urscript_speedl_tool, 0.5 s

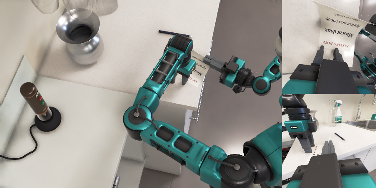R 165 1198 752, -83 4 56, 55 -14 82, 2. L 64 1246 709, 0 100 0, 83 0 -56, 35. Camera 2168, -6 89 46, 100 6 0

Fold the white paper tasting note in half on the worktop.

speedl(in_tool([0.002, -0.006, 0.000, -0.01, 0.00, -0.12]), a=5) # right
rq_move(254) # right
speedl(in_tool([0.000, 0.000, 0.000, 0.00, 0.00, 0.00]), a=5) # left
rq_move(161) # left
